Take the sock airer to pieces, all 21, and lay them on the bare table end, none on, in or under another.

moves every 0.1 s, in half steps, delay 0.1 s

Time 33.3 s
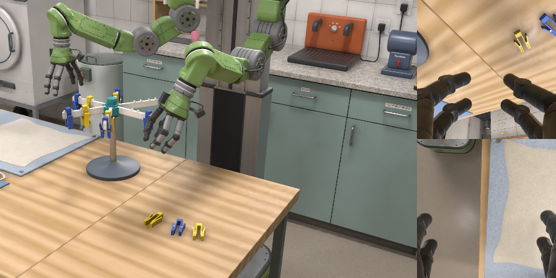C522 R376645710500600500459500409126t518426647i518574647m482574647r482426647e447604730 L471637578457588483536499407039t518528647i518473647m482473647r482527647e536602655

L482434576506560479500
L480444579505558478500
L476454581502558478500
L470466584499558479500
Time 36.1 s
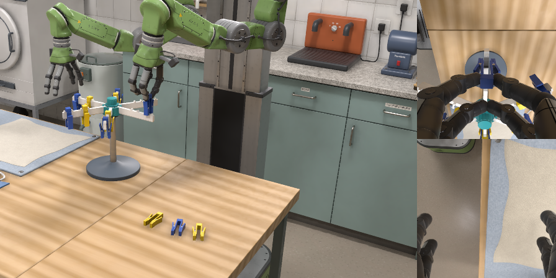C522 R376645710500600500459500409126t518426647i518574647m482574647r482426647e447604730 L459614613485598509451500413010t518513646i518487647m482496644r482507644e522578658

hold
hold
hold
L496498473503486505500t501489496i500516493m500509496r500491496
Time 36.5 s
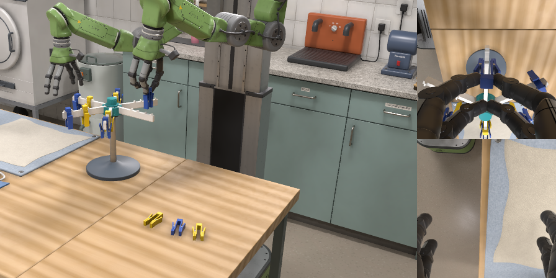C522 R376645710500600500459500409126t518426647i518574647m482574647r482426647e447604730 L459612613485598509451500413010t518513646i518487647m482496644r482507644e522576658

L489500444504472511500t501491496i500514494m500506497r500494497
L488516420505458517500t500492497i500512495m500505498r500495498
L488538410505448522500i500511496m500504499r500496499
L491558407504444524500t500493498i500510497m500503499r500497499
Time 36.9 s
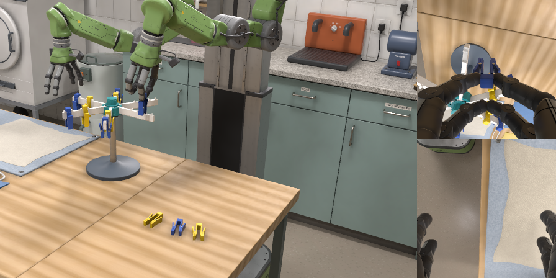C522 R376645710500600500459500409126t518426647i518574647m482574647r482426647e447604730 L456614601475596508472501404011t518513647i518487647m482495644r482507644e520577652

L494570410501444524500t500494498
L495580414497442526500i500509497m500502499r500498499
L496584417494442526500
L499592419491442524500
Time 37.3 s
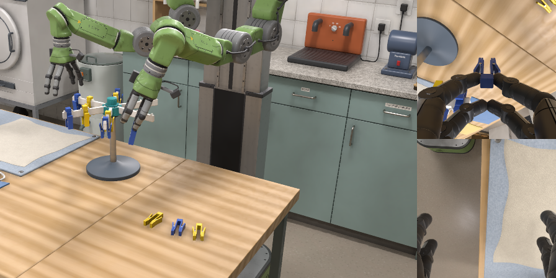C522 R376645710500600500459500409126t518426647i518574647m482574647r482426647e447604730 L453632579456590493518502402011t518514647i518486647m482494645r482508645e524589645

L500594420489444522500r500498499
L498596423487444523500i500508497m500502499
L498594423485442521500t500494498
L498592426484444520500
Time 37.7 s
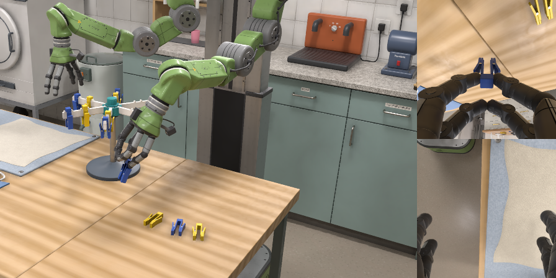C522 R376645710500600500459500409126t518426647i518574647m482574647r482426647e447604730 L451650563451582472551501414011t518514647i518486647m482494645r482508645e526596645

L501588439483450517500
L520574482487468510500
L537560528
L545556547
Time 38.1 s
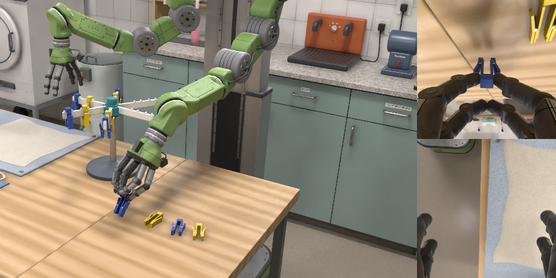C522 R376645710501600500459500409126t518426647i518574647m482574647r482426647e447604730 L453667554455575452573500432011t518514647i518486647m482494645r482508645e524602645

L538552542499498502500
L526550529
L514540514
L505522504
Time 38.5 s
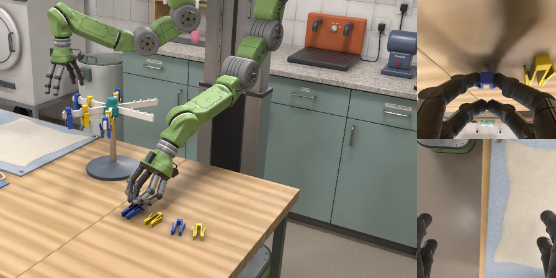C522 R376645710500600500459500409126t518426647i518574647m482574647r482426647e447604730 L460679562455574451574500433011t518513647i518487647m482494645r482508645e530610653

hold
L503502503
hold
Lt500496499i501506498m500501500r500499500
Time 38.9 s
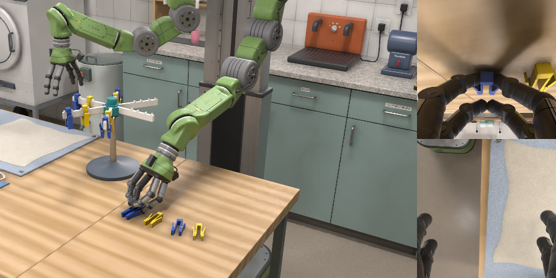C522 R376645710500600500459500409126t518426647i518574647m482574647r482426647e447604730 L460679562455574451574500433011t518513647i518486647m482494645r482508645e530610653

L503500503500500500500t500499499i500502499
L503496503t500501500i500499500m500499500r500501500
L503492503t500501500i500499500m500499500r500501500
L502482501t500501500i500498500m500498500r500502500
L499458502501498498500t500502500i500498500m500497500r500503500
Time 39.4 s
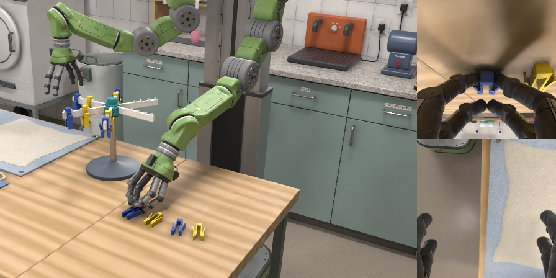C522 R376645710500600500459500409126t518426647i518574647m482574647r482426647e447604730 L460679562455574451574500433015t518515647i518485647m482493645r482509645e531610654

L493432505503496497500t500505499i500495499m500492500r500506500
L478412508508490494500t500510500i500490500m500485501r500513501
L464404512514482489500t500510499i500490499m500484501r500514501
L453400513520476485500t500506500i500493500m500488501r500511501
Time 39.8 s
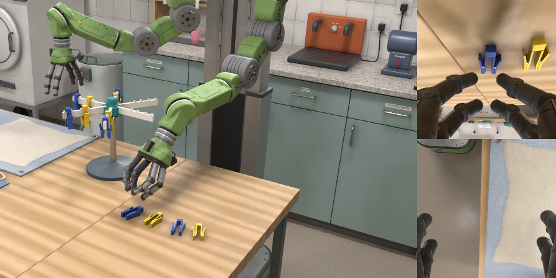C522 R376645710500600500459500409126t518426647i518574647m482574647r482426647e447604730 L457664563460578451578500437030t518523647i518478647m482482646r482518646e527605654

L449406515523472485500
L448408520525472485500
L450412524525472485500m500498500
L454414527524470489500
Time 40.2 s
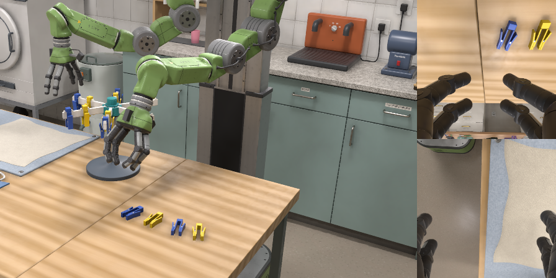C522 R376645710500600500459500409126t518426647i518574647m482574647r482426647e447604730 L448648566476587458587501451038t518527647i518473647m482474646r482526646e517594649

L459420534523468491500
L464428541523468491500
L468436546523468493500e444416483
L474446554521466496500e458442494
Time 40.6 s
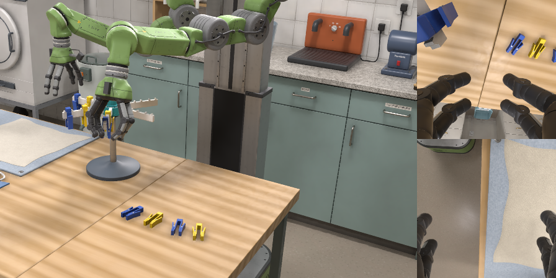C522 R376645710500600500459500409126t518426647i518574647m482574647r482426647e447604730 L438630574492595471597500475038t518527647i518473647m482473646r482526646e501570643

L482456560518466497500r500501500e471464504
L491470562514470499500e481480513
L497484557511474499500e490490515
L502494535
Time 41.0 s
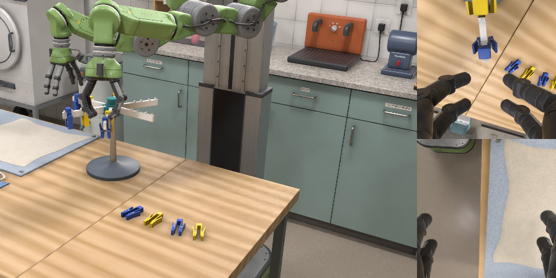C522 R376645710501600500459500409126t518426647i518574647m482574647r482426647e447604730 L434622587499598481600500498038t518527647i518473647m482473646r482527646e497566646

L504500514503494500500
hold
hold
L504520498t500497500i500503500m500502500r500498500
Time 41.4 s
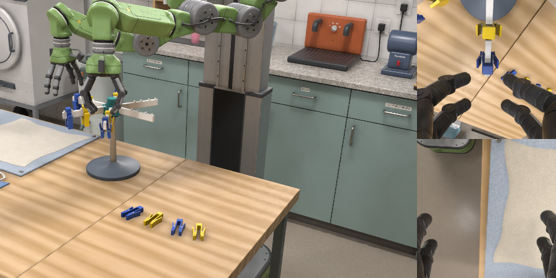C522 R376645710500600500459500409126t518426647i518574647m482574647r482426647e447604730 L434622590501598483600500503038t518527647i518473647m482473646r482527646e496566646

L506538499t500494500i500505500m500504500r500496500
L506538502i500505500m500504500
L504522501t500494500i500505500m500504500r500496500
L504510501t500494500i500505500m500504500r500496500
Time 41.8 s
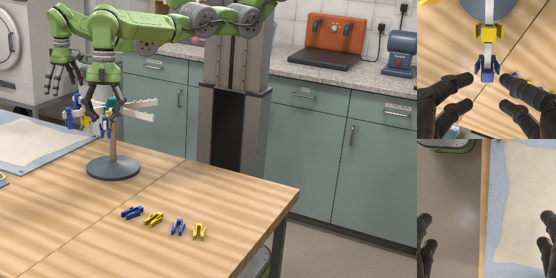C522 R376645710500600500459500409126t518426647i518574647m482574647r482426647e447604730 L434629590501599483600500503028t518521647i518478647m482476646r482524646e496569646

Lt500494500i500505500m500504500r500496500
Lt500494500i500505500m500504500r500496500
Lt500494500i500505500m500504500r500496500
Li500505500m500504500r500496500
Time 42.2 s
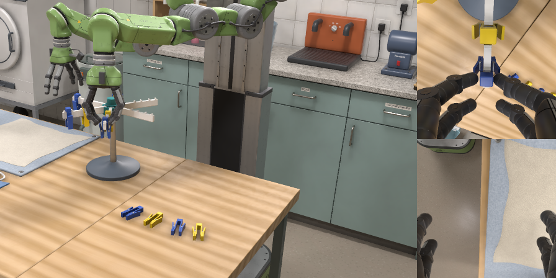C522 R376645710500600500459500409126t518426647i518574647m482574647r482426647e447604730 L434630589501599483600500503016t518514647i518483647m482480646r482520646e497569646

L503496503t500500499i500500499m500504500r500496500
L503484503i500500499m500504500r500496500
L503470503m500504500r500496500
L504452501m500504500r500496500
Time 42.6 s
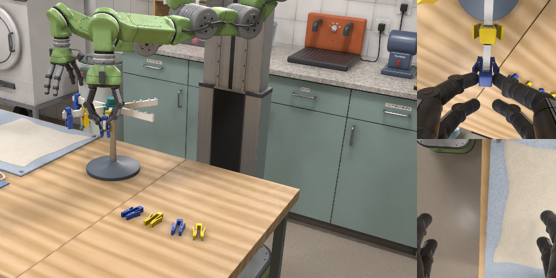C522 R376645710500600500459500409126t518426647i518574647m482574647r482426647e447604730 L434628590501599483600500503014t518513647i518483647m482485646r482515646e497569646

L504438501t500499499i500502499m500502499r500499499
L504434501t500494498i500509497m500507497r500494497e495472496
L504438501t500490496i500515494m500512494r500488494e494478495
L504460501t500489496i500516494m500512495r500487495e495484496
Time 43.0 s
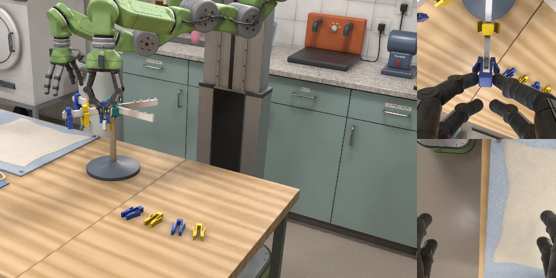C522 R376645710500600500459500409126t518426647i518574647m482574647r482426647e447604730 L434617590500598482600500503013t518513646i518484646m482490645r482511645e496564646

Lm500509496e497490497
hold
hold
L525494482496500499500t500491496i500514495m500507497r500494497
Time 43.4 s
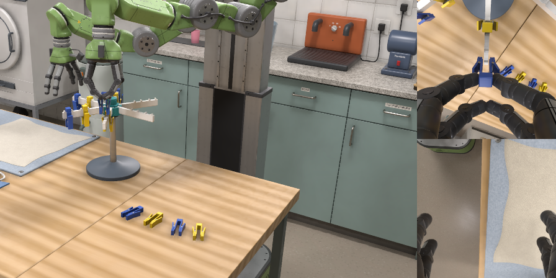C522 R376645710500600500459500409126t518426647i518574647m482574647r482426647e447605730 L434612590501598483600500503011t518512646i518485646m482494643r482506643e496562646

L549492462492500501500t500492497i500511496m500505498r500496498
L569502450487500500500t500493498i500510497m500503499r500497499
L581514445484502500500t500494498i500509497m500502499r500498499
L585528446483502499500t500495498i500508498m500501500r500499500
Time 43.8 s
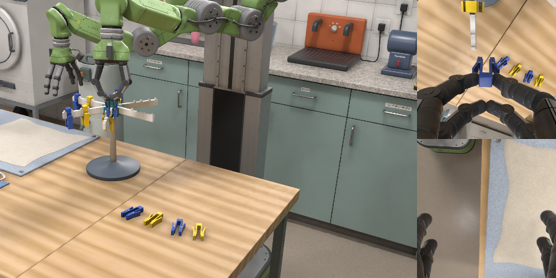C522 R376645710501600500459500409126t518426647i518574647m482574647r482426647e447605730 L442612582500597477600500503011t518512646i518485646m482494644r482506644e501566645

L583538449483500499500m500501500
L581546455483500499500i500507498m500501500r500499500
L579550456483500499500m500501500r500500499
L578556461483500499500t500496498
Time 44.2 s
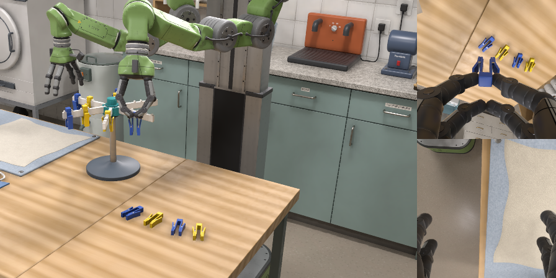C522 R376645710501600500459500409126t518426647i518574647m482574647r482426647e447605730 L460619571500594465600501502012t518512646i518485647m482493644r482507644e512580646

L577558462484500500500r500500499
L577562465484502500500m500500499r500500501
L577564465483502499500i500506498
L576566467483500499500
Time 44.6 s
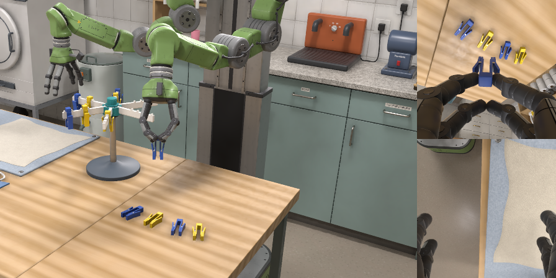C522 R376645710501600500459500409126t518426647i518574647m482574647r482426647e447605730 L478633561500589454600501501012t518512646i518485647m482493644r482508644e525596650

L575564465484500500500
L575564465484500500500
L575564465484500500500
L575566468484502500500
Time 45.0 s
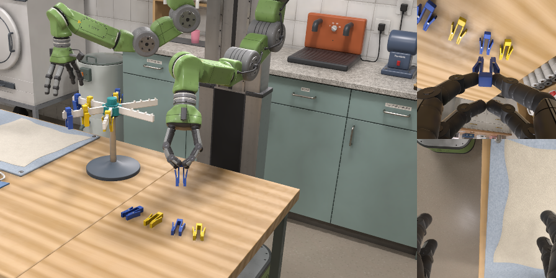C522 R376645710500600500459500409126t518426647i518574647m482574647r482426647e447605730 L494647553500583444600500501012t518512646i518485647m482493644r482508645e534605654

L575566468484502500500
L573564467483500499500
L568564473484500500500
L542560508489500501500
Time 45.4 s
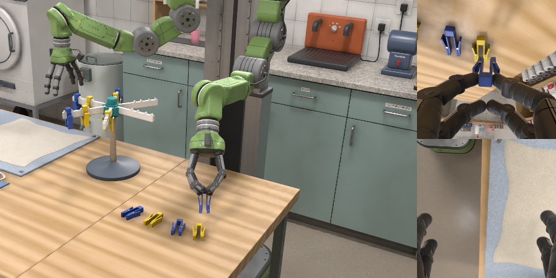C522 R376645710500600500459500409126t518426647i518574647m482574647r482426647e447605730 L507660546500577437600500500012t518512646i518485647m482493644r482508645e540610656

L516554547
L501554562
L499552556
L500548538
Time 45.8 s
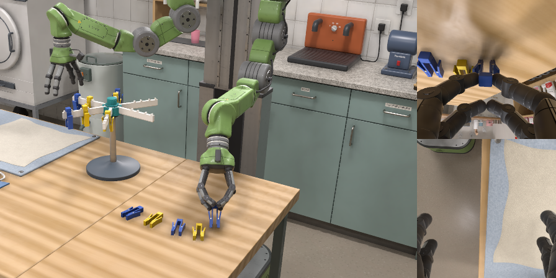C522 R376645710500600500459500409126t518426647i518574647m482574647r482426647e447605730 L513672552500574433600500500012t518512646i518485647m482493644r482508645e544615664

L500540518
L502526507
Lm500500501
hold
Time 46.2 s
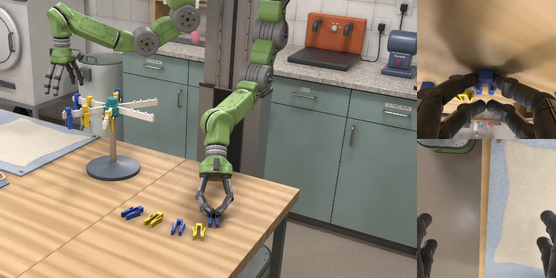C522 R376645710500600500459500409126t518426647i518574647m482574647r482426647e447605730 L512680557500574433600500500011t518512646i518485646m482493644r482508645e545617667

Lm500501500
Lt500498500i500504499
L503500503t500499500i500501500m500500499
L503496503t500501500i500499500m500499500r500501500
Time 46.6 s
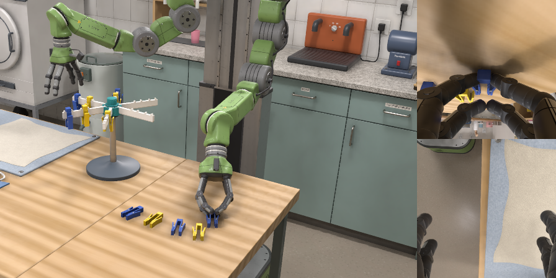C522 R376645710500600500459500409126t518426647i518574647m482574647r482426647e447605730 L512680557500574433600501500009t518511646i518486646m482493644r482508645e545617668

L503492503t500502500i500498500m500498500r500502500
L502482501t500502500i500498500m500497501r500503500
L499462502t500503500i500497500m500497500r500503500
L491440505503500500500t500506500i500494500m500493501r500508501e499496502
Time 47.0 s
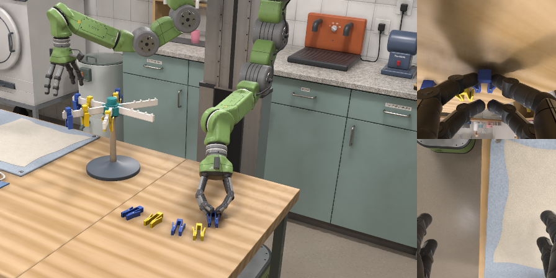C522 R376645710500600500459500409126t518426647i518574647m482574647r482426647e447605730 L513678557500574433600500500013t518513646i518484646m482491644r482509645e545617668

L474426513506500499500t500511500i500489500m500486501r500514501e491492498
L455422523510500500500t500511500m500486501r500514501e484484492
L439424528513498500500i500495500m500490501r500510501e474478484
L429430533516498500500m500494501
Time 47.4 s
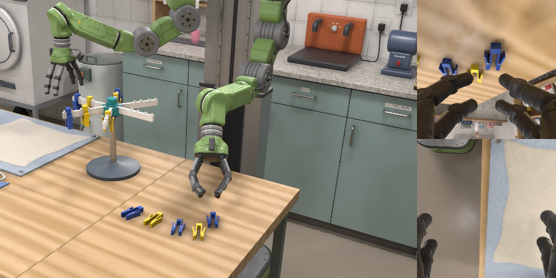C522 R376645710500600500459500409126t518426647i518574647m482574647r482426647e447604730 L505662561500577437600500500036t518525646i518474646m482477645r482523646e542614667

L425432535516500500500
L425432535516500500500
L425432535517498501500
L425432535517498501500
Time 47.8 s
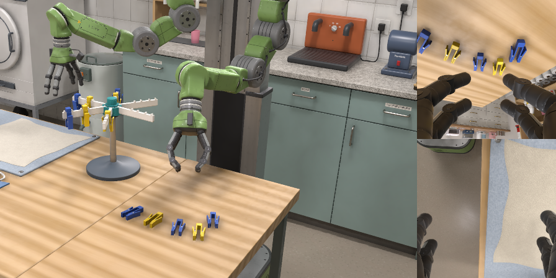C522 R376645710500600500459500409126t518426647i518574647m482574647r482426647e447604730 L492650567500583444600500501038t518527646i518473646m482473646r482526646e537610664

L427432536517500501500
L427432536517500501500
L426434537517500501500
L424436539516498500500
